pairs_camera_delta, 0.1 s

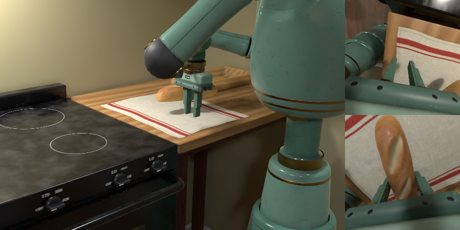R 51 -72 1529, -2 95 32, -46 -29 84, 56. L 58 -12 1345, -2 95 32, -67 -25 70, 28. Base. Camera 472, 2 -95 -31

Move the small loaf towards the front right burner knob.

R: position x=-17 y=+7 z=-5 rotation rx=+0.0 ry=-6.7 rz=-1.7 grip=-3 | L: position x=+0 y=+0 z=+0
